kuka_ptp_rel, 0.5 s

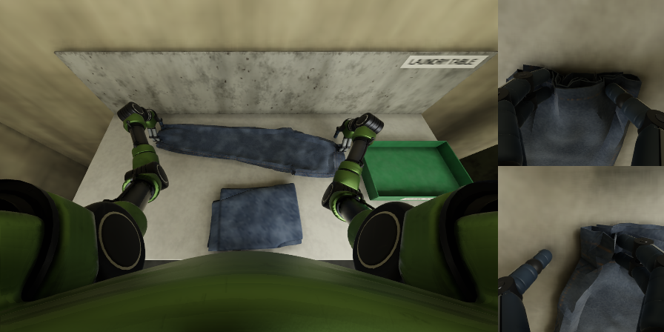R joints 29 26 77 21 -68 147, 622 -483 22, 0 0 -100, -100 -2 0, 75, tips 0 -44 146, 12 49 146, -12 48 146. L joints 28 37 58 21 -61 145, 684 496 21, 0 0 -100, 100 -4 0, 64, tips 0 38 145, 12 -44 146, -12 -43 146. Torso joints 609. Base. Head 0 63. Camera 97 0 775, 45 0 -89, 0 -100 0

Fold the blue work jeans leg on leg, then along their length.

R: PTP_REL {A1 -0.04, A2 0.10, A3 -0.20, A4 -0.03, A5 0.07, A6 0.01}
R: GRIP(69.5)
R: SET_index({index_x 0.0, index_y -6.8, index_z -0.1})
R: SET_middle({middle_x 0.0, middle_y -6.3, middle_z 0.0})
L: PTP_REL {A1 -0.04, A2 0.21, A3 -0.49, A4 0.01, A5 0.24, A6 -0.06}
L: GRIP(24.8)
L: SET_thumb({thumb_x 0.0, thumb_y -3.3, thumb_z 2.1})
L: SET_index({index_x 0.0, index_y 7.7, index_z 0.0})
L: SET_middle({middle_x 0.0, middle_y 8.0, middle_z -0.5})
